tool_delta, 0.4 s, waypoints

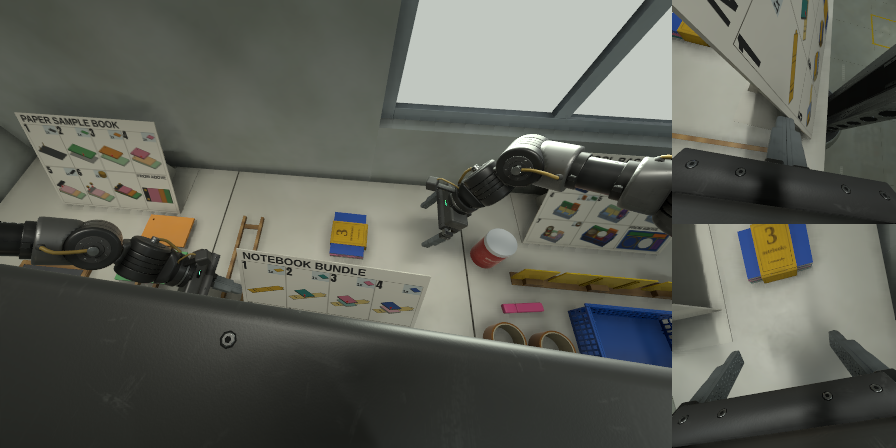R 246 662 354, -35 94 4, 12 0 99, 110. L -242 667 178, 64 77 -7, -11 0 -99, 0. Base. Head 9 62. Camera 823, 0 88 47, 100 0 0

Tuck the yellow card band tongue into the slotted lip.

R500500500 L514497513500500500504 B500500500
